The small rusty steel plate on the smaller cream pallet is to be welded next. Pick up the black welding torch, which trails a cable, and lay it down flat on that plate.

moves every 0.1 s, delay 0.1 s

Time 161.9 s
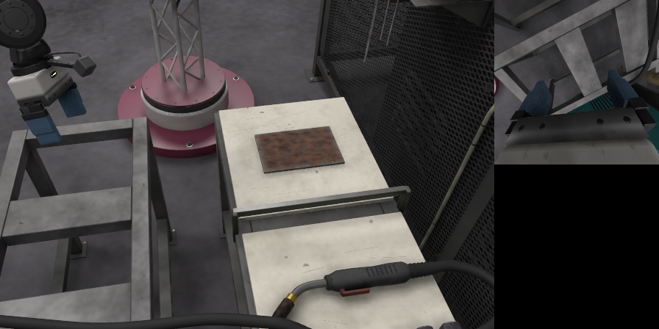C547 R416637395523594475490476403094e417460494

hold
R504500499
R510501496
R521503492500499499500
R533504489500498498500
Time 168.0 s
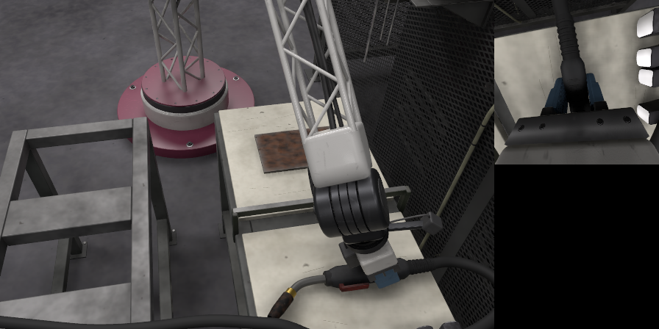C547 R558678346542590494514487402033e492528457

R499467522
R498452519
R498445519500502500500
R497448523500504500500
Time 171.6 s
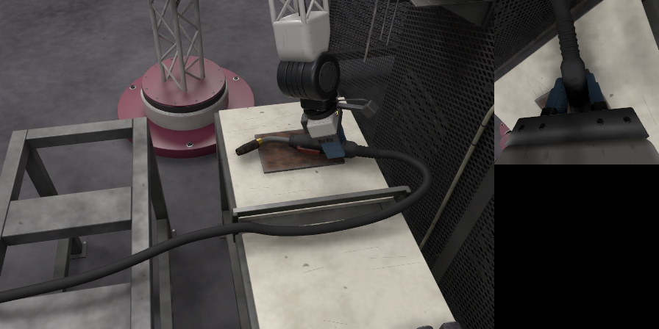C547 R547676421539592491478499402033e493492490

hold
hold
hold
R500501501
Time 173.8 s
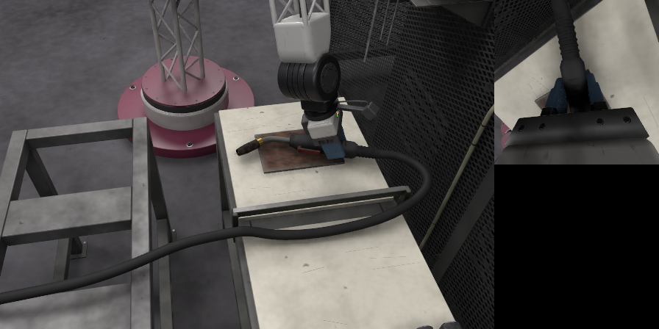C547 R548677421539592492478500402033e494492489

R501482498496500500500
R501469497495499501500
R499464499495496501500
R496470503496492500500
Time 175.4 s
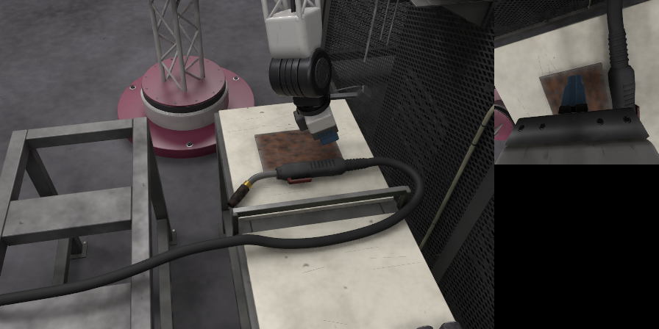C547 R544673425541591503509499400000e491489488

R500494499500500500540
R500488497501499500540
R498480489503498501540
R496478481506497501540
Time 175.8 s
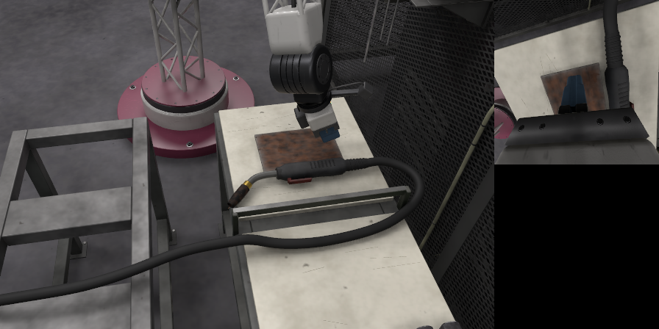C547 R544670424540591504510500401000e490487489

R494484469507497501540
R492495463508497501540
R493501468506497500540
R495502477503498500528
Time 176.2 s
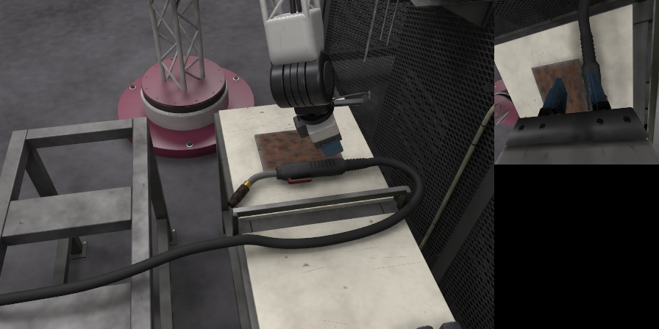C547 R541665411538591515515510402045e488487482

R498502487
R499501494
hold
R500500499
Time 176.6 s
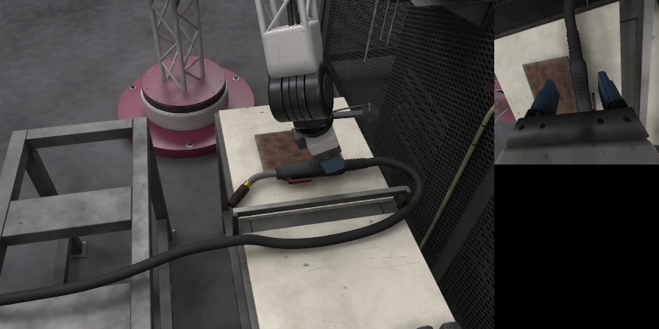C547 R540665406538591517516512402066e486490478

hold
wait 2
R500505501
R500510501
R500518502
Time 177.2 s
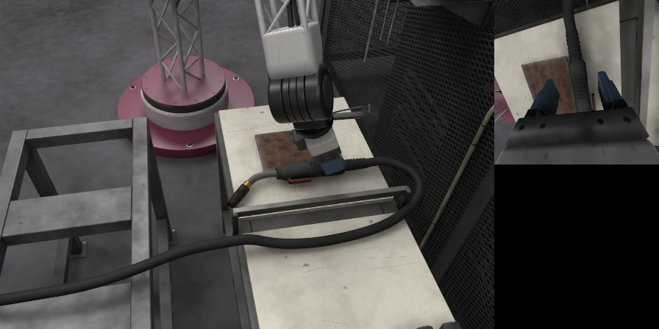C547 R540667406538591517516512402066e486491478

R500521502500500500486
R500521503
R500516502
R500512502
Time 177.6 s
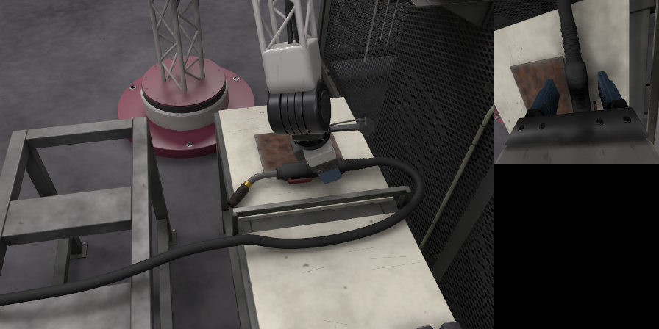C547 R540675407538591517516512402059e488497475

R500507501
R500504500
hold
R500501500
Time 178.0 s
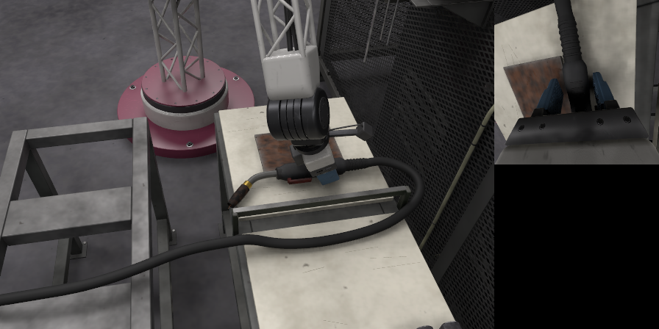C547 R540678407538591517516512402052e488499474

R500500500500500500460
R500500500500500500460
R500500500500501500460
R500500500500500500460
R500500500500500500490
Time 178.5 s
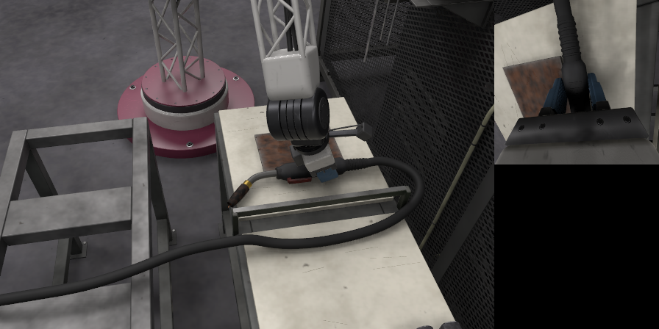C547 R540678407538591517515512402033e488499474

R500500500500500500490
R500500500500500500490
hold
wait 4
R501496500498499500500
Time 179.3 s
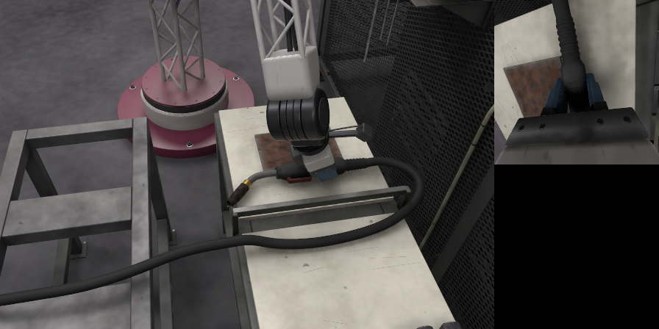C547 R540678407538591517515513402033e488500474

R503492501497499500500
R506483501495500499500
R508475502493500498500
R509468505491500498500
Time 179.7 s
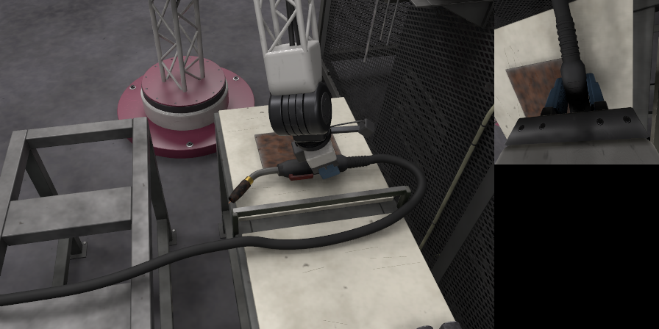C547 R541675408538591514514509401033e489497476

R510468509491501498500
R508475512493501499500
R506485512496500499500
R503492509
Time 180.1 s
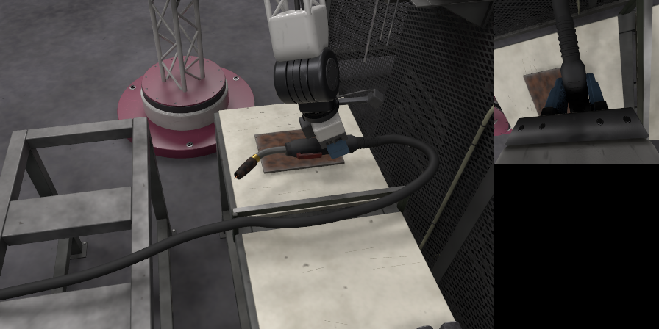C547 R545664411540591503512498401033e489486485

R502496505498499500500
R501497502
hold
hold
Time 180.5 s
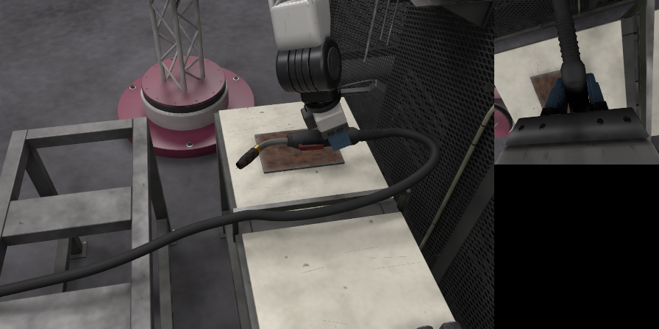C547 R546662414540592501511497401033e489484488

hold
hold
hold
hold
R498499502
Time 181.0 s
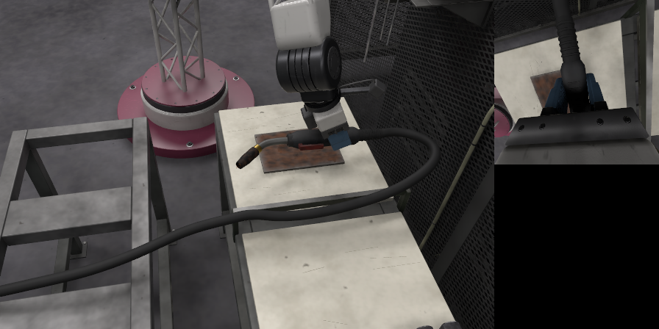C547 R546662414540592502511497401033e489484488

R495500506499499499500
R490502511
R486504515500500498500
R484509519
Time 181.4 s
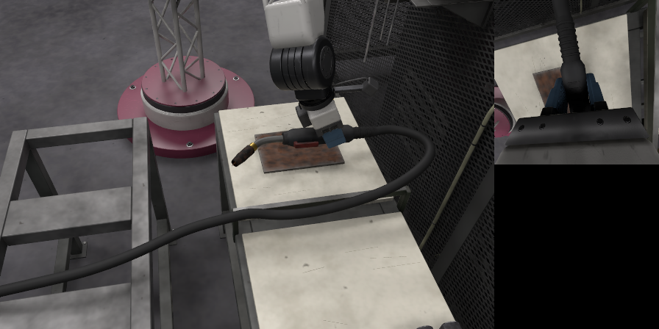C547 R543663417541591502511497401033e488483488

R484514518500500499500
R488516513
R493516507500501499500
R497512503501501500500
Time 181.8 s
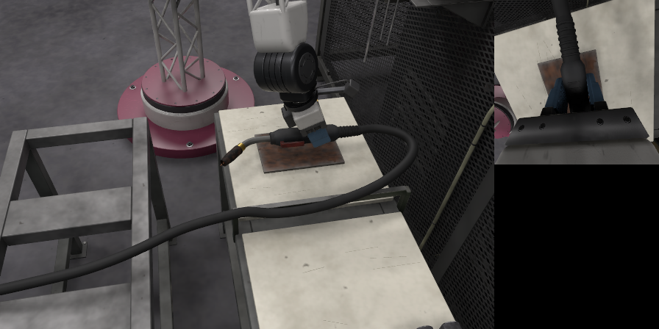C547 R537670424542590503511498401033e486485489

R498509502
R499504501
R499502501
hold
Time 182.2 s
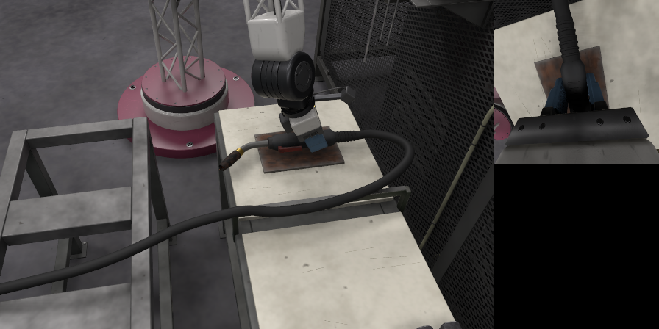C547 R537674424543590503510499400033e486489487

hold
hold
R499501501
R498504502501500501500
R497506503501500502500
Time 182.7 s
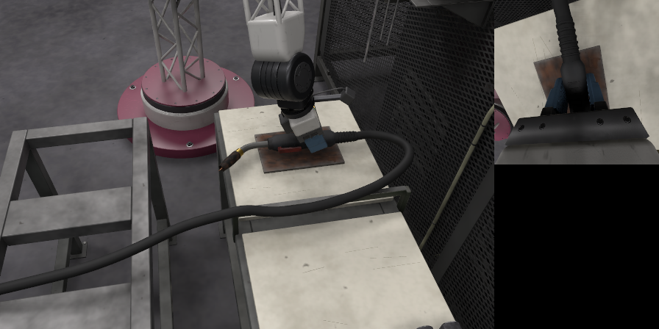C547 R536675425543590503510499400033e486489487

R497506503501500503500
R498505503
R498503503
hold
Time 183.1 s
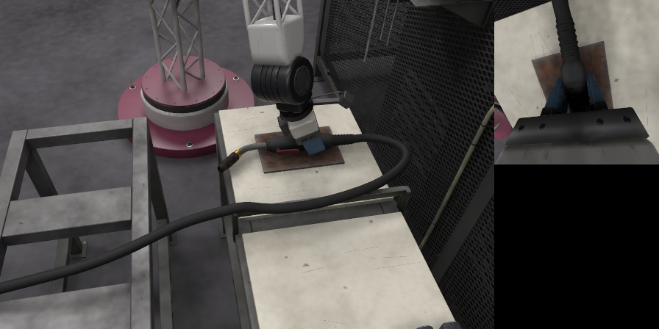C547 R536677425541591504510500400033e486491486

R499503502501500501522
R500503501
hold
hold
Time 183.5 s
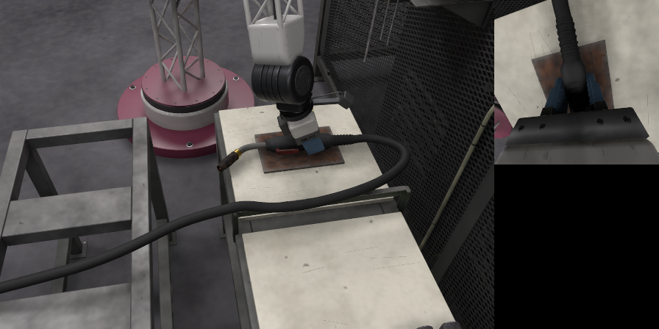C547 R535677426540591504510500400038e487491486

hold
hold
hold
hold
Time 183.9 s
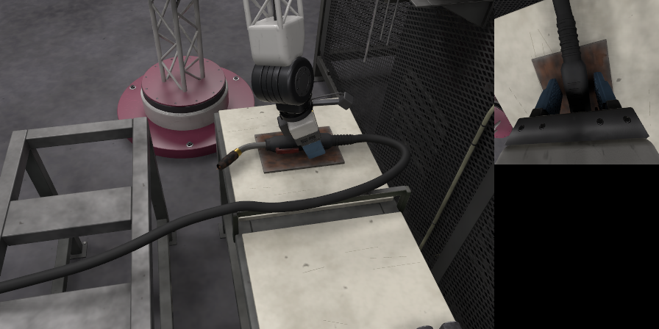C547 R535678426540591504510500400055e487491486

hold
R500496500500500500539
R500490500
R500480500
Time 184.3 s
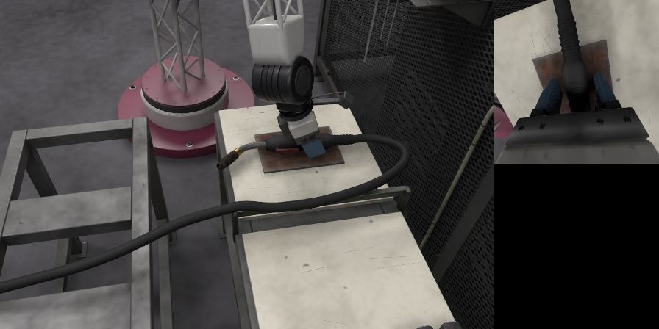C547 R535676426540591504510500400055e487491486

R498472501
R493463502497501500500
R486458505494501501500
R480458507490502502500e485457525
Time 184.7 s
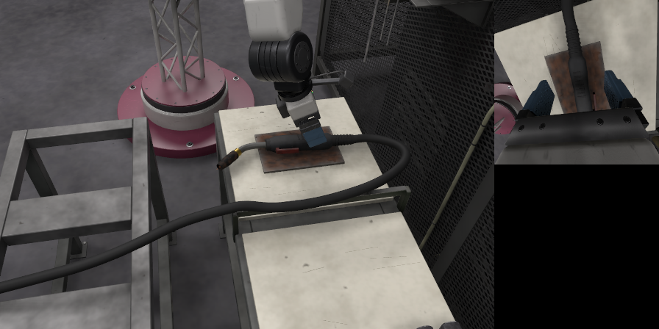C547 R533663427540592501509497400092e484481491

R477461508488503502500e486457523
R480468508490502502500
R484475506494501501500
R490484503497501501500
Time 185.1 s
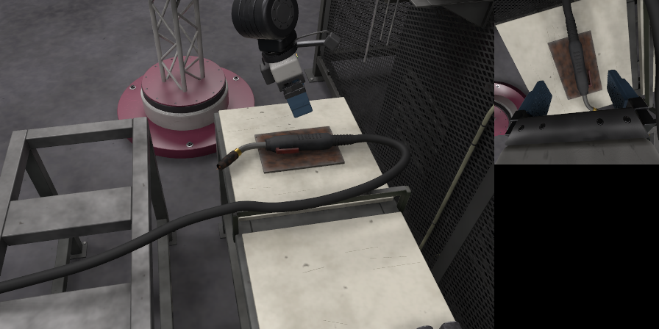C547 R524648430538591486506483402094e477464502

R495492502
hold
R500499500
hold
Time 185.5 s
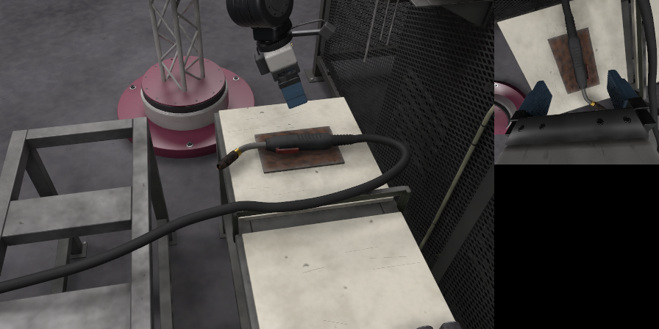C547 R522645430537591484505481402094e475461505

hold
hold
hold
hold
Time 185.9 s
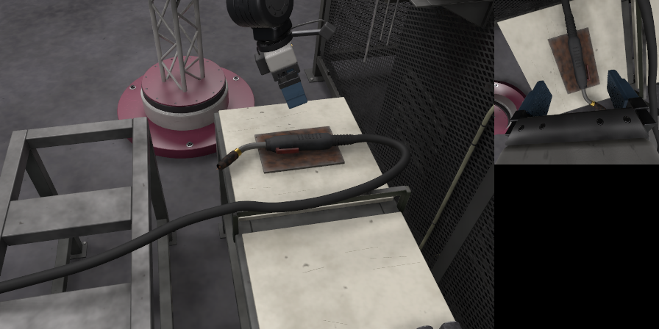C547 R522645430537592485505481402094e475461505

hold
hold
hold
hold
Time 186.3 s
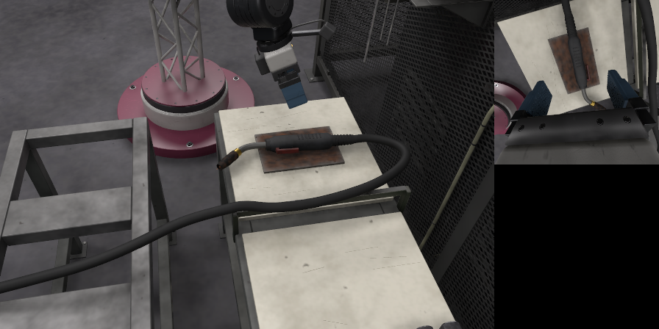C547 R522645430537592485505481402094e475461505

done
